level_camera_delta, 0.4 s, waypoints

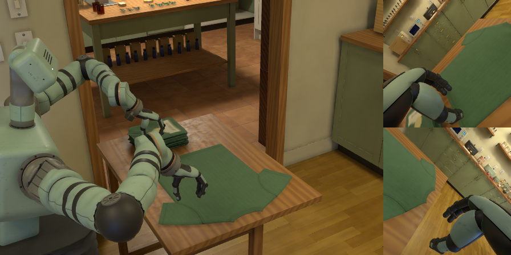R -41 724 1015, -1 100 0, 94 1 34, 44, tips 13 10 105, 18 67 106, 3 66 105. L -167 724 1366, 0 100 0, -89 0 -46, 39, tips 13 -14 105, 18 -65 106, 4 -65 105. Base. Camera 903, -2 45 89, 100 5 0

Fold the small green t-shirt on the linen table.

R471533547499512499488t500504500i500496500m500498500 L490538531500500500492t500498500i500503500m500503500 B500500500
